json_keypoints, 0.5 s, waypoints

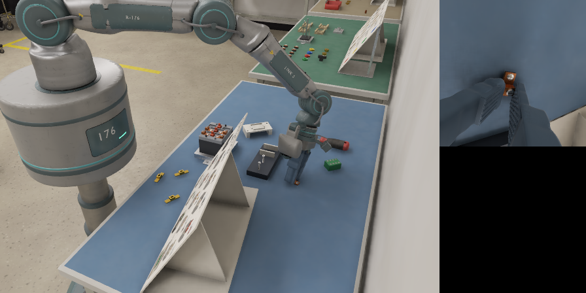R 603 291 16, -4 -39 -92, -12 -91 40, 12. Base. Camera 884 -535 732, -45 69 -57, 84 54 -2
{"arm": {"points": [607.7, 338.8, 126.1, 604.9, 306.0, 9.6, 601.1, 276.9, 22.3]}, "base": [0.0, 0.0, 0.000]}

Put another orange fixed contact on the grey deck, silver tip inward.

{"arm": {"points": [575.8, 344.1, 191.5, 574.0, 308.6, 76.0, 571.4, 282.9, 87.5]}, "base": [0.3, -0.2, 0.000]}
